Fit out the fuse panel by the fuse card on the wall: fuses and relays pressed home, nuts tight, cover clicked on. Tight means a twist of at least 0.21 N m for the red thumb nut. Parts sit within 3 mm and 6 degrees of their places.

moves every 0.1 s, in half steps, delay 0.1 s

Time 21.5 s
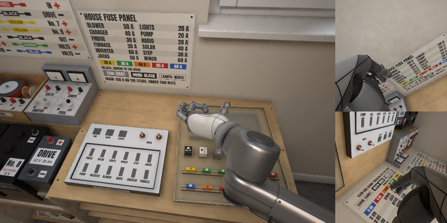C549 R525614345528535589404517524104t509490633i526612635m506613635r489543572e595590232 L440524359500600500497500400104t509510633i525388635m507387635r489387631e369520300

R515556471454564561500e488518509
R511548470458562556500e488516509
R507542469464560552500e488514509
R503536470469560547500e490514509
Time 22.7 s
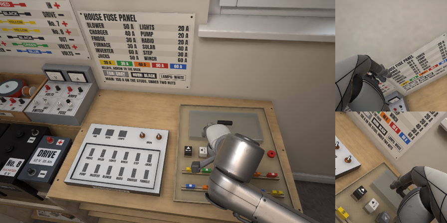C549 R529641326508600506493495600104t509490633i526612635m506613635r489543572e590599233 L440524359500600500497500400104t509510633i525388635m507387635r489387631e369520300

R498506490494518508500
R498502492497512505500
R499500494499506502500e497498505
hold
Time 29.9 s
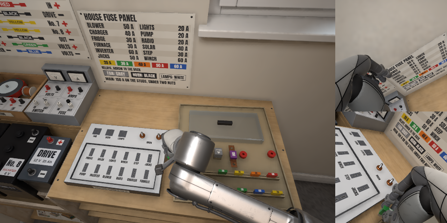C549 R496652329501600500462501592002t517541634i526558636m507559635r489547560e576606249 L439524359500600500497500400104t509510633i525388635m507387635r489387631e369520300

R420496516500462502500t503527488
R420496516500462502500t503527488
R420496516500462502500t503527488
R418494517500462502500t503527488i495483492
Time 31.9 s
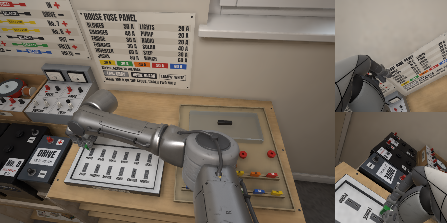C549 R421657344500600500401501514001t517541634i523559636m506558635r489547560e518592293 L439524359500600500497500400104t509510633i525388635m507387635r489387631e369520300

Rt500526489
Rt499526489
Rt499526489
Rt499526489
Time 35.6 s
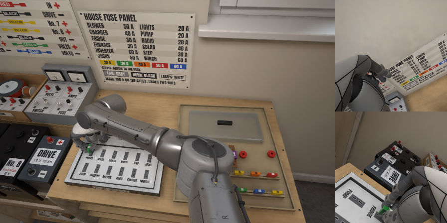C549 R421662344492600495400492506002t517540634i526558636m507559635r489547560e515596291 L439524359500600500497500400104t509510633i525388635m507387635r489387631e369520300

R499496496504508499500t494517493i497491496
R500496498504508499500t494517494m500493497
R500498498503508497500t494517494i497492497e499494502
Rt494516495m500494497
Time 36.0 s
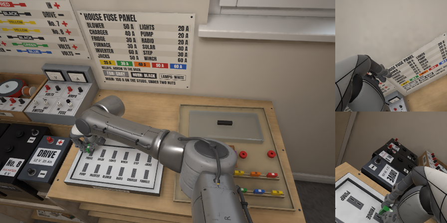C549 R421662344492600497401493511002t517539634i527557636m506558635r489547560e517596291 L439524359500600500497500400104t509510633i525388635m507387635r489387631e369520300

R499498496502502500500t494516495
Rt494515495
R501498498t495515495
Rt495515495
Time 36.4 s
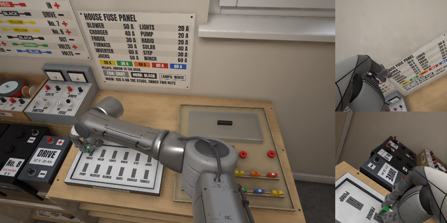C549 R421662344493600499401493513002t517539634i526558636m507559635r489547560e517596291 L439524359500600500497500400104t509510633i525388635m507387635r489387631e369520300

R501498498500502500500t495515495
R501498498500506498500t495515495
R501498498500508498500t495515495
R501498498500504498500t495515495
R501500498t495515495
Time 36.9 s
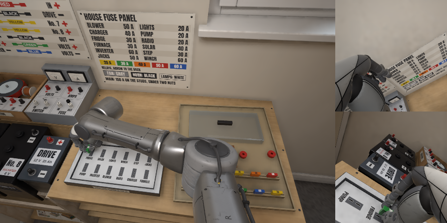C549 R421662344494600498402494517003t517539634i526558636m507559635r489547560e518596291 L439524359500600500497500400104t509510633i525388635m507387635r489387631e369520300

R501500498t495515495
R501502498t495515495
R501502498t495515495
R501502496t495515495
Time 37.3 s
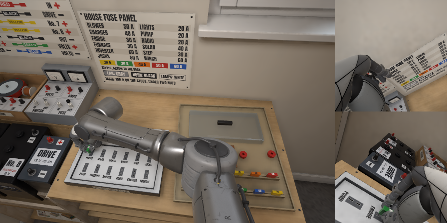C549 R421663344495600498402495517002t517539634i526558636m507559635r489547560e517596291 L439524359500600500497500400104t509510633i525388635m507387635r489387631e369520300

R501504498t495515495
R501504498t495515495
R501504498t495515495
R504506499t495515495
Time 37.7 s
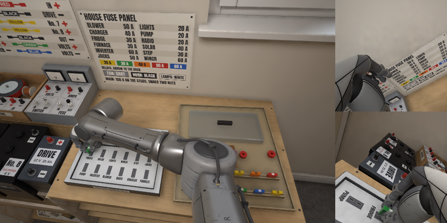C549 R421663344495600498402495517002t517539634i526558636m507559635r489547560e517596290 L439524359500600500497500400104t509510633i525388635m507387635r489387631e369520300

R502506500t495515495
R501498498t495515495
Rt495515495
Rt495515495
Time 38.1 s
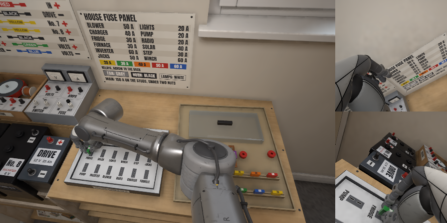C549 R421664344495600498402495517003t517539634i526558636m507559635r489547560e517597290 L439524359500600500497500400104t509510633i525388635m507387635r489387631e369520300

Rt495515495
Rt495515495
Rt495515495
Rt495516494
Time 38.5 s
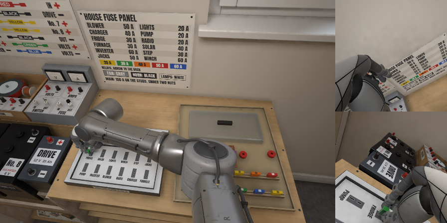C549 R421664344495600498402495517003t517539634i526558636m507559635r489547560e517597290 L439524359500600500497500400104t509510633i525388635m507387635r489387631e369520300

Rt497526489i496487494m499489494
Rt498532485i495483492m499486492
R501498498t498532485
R501500498t498531486i497482492
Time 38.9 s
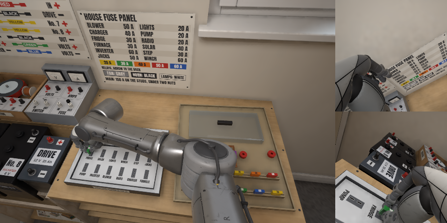C549 R421664344495600498402495517001t517540634i524558636m506559635r489547560e517597290 L439524359500600500497500400104t509510633i525388635m507387635r489387631e369520300

Rt497531486i498481492
R501502498t497531486i497482492
R501504498t497532485i493486494
R501506498t498532485i493490496m499484492
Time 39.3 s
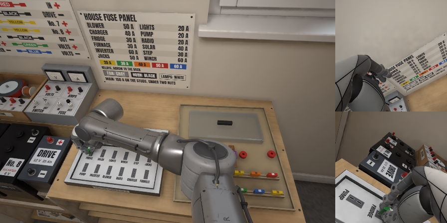C549 R421664344495600498402495517000t517540634i530553635m507558635r489547560e517597290 L439524359500600500497500400104t509510633i525388635m507387635r489387631e369520300

R499506496t498532485m499485492
R501506496t498532485i493487494
R501508498t498531485i494485493
R501510498t498531486
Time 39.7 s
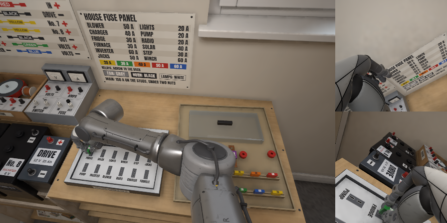C549 R421665344495600498402495517000t517541634i525556636m508558635r489547560e516597290 L439524359500600500497500400104t509510633i525388635m507387635r489387631e369520300

R501510496t498531485i497483492
R501510496t498532486i499482492
R501512496t497532485i498483492
R501514496t498532486i495486494m497486493
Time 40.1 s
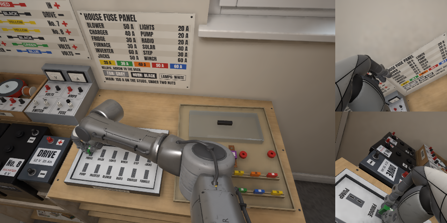C549 R421665344494600498402495517000t517540634i524556636m508558635r489547560e516597290 L439524359500600500497500400104t509510633i525388635m507387635r489387631e369520300

R501514496t497532485i499481491
Rt497532485i502479490
R501512496t497532485i498482491m501485492
Rt497533485i496484493
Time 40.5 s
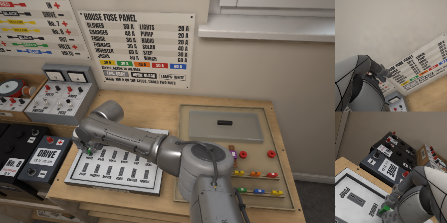C549 R421666344494600498402495517001t517539634i525556636m504557634r489547560e516598290 L439524359500600500497500400104t509510633i525388635m507387635r489387631e369520300

Rt497533485m501486493
Rt496533485i494486494m498487493
Rt496532486i493487494m496488494
R501506496t496528488i494488495m496490495
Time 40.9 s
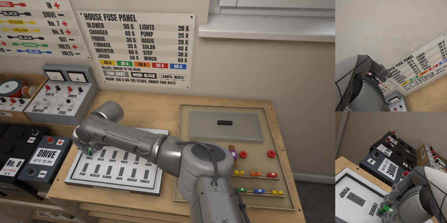C549 R421666344494600499402495517001t517540634i527557636m510558634r489547560e516598290 L439524359500600500497500400104t509510633i525388635m507387635r489387631e369520300

R501504498t495524491m497491496
R501502498t495522492i497488495m499491496
R501498498t494520492m499492496
R501496498t494519493i498489496
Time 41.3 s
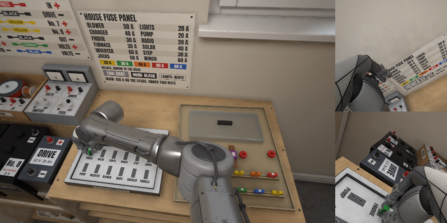C549 R421666344495600498402495517002t517540634i526557636m507558635r489547560e516598290 L439524359500600500497500400104t509510633i525388635m507387635r489387631e369520300

R501494498t494519493i497490496
Rt494518494m499493497
R501494498t494518494
Rt494518494
Rt494518493i498490496
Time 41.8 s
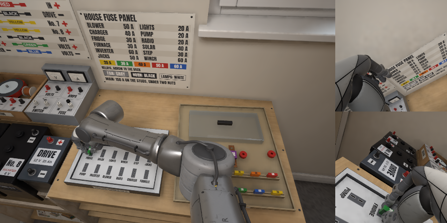C549 R421666344495600498402495517002t517539634i526557636m506559635r489547560e516598290 L439524359500600500497500400104t509510633i525388635m507387635r489387631e369520300

Rt494518493
Rt494518493
Rt495516495i498491497m500493497
Rt497507498i499496499m500497499
R501496498t500499500i499500500m499500500
Ri499501500m499501500
R501496498
R501492498t500500499i500501500m500501500
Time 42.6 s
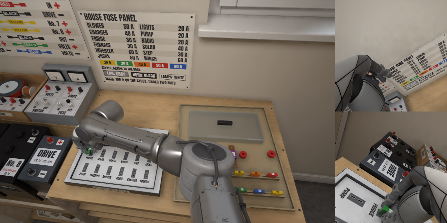C549 R421666344495600498402495517006t516537635i527559637m506560636r489547560e516597290 L439524359500600500497500400104t509510633i525388635m507387635r489387631e369520300

R501486496t500499500i500502500m500502500
R501478496t499495499i501510500m501507499r500499502
R503468497t499491500i500515500m501510499r500498505
R501464498i499511500r500499506
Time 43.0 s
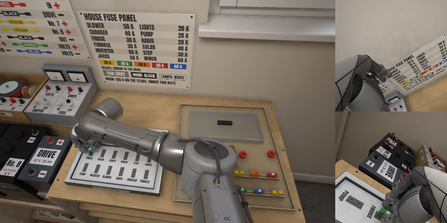C549 R421663344495600498402495517014t516534634i527564637m506564635r489546561e517597290 L439524359500600500497500400104t509510633i525388635m507387635r489387631e369520300

R499464496t499496500i499503499r500499506
R499476496t500501500r500499505
Rr500498505
R501498498
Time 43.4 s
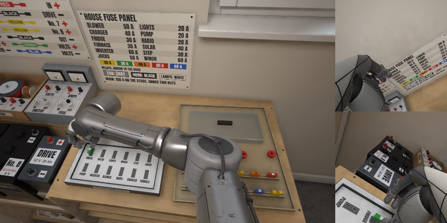C549 R421657344495600498402495517025t515529634i526571636m507571635r489544569e519594291 L439524359500600500497500400104t509510633i525388635m507387635r489387631e369520300

hold
hold
R507494494500504498500
R515488492501508498500t500499500i499501500m500501500
R528480487503514495500i499502500m500502500
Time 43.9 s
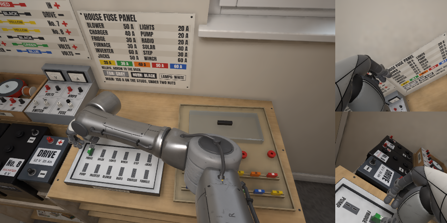C549 R421656344495600498402496518024t515530634i526570636m507571635r489543571e519594292 L439524359500600500497500400104t509510633i525388635m507387635r489387631e369520300

R541474481502522491500i500502500
R554478478502528491500t500499500
R564490476503532495500
R572496474501534498500
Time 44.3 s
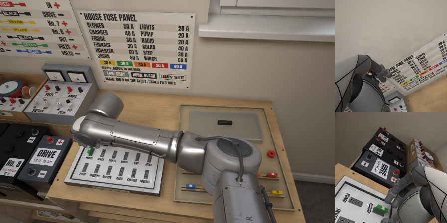C549 R429652341500600500405500533027t515529634i526572636m507573635r489543571e529594289 L439524359500600500497500400104t509510633i525388635m507387635r489387631e369520300

R579498470500534500500
R585500468500536500500
R590502465500538500500e573526446
R594502464500538500500
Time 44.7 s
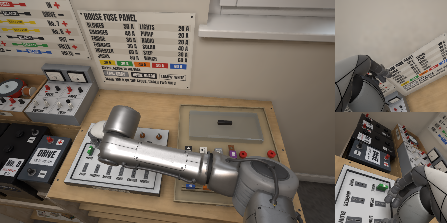C549 R445652335500600501417500556028t515529634i526573636m507573635r489543571e545601280 L439524359500600500497500400104t509510633i525388635m507387635r489387631e369520300

R596500465498538499500
R597500467498538499500
R597502467500538498500
R599502467500538498500
